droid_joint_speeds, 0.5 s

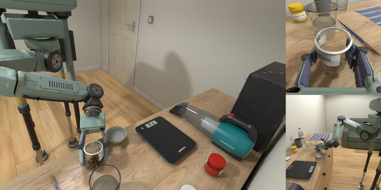R joints 48 105 -108 137 -150 98 120, 736 -3 44, 82 -37 -44, -41 -91 0, 58. Torso joints 592. Camera 1055 -126 482, -63 60 -50, 64 76 11

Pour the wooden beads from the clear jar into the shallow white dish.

[0.05, 0.01, 0.13, 0.03, 0.10, -0.03, 0.00, 0.66, -0.001]
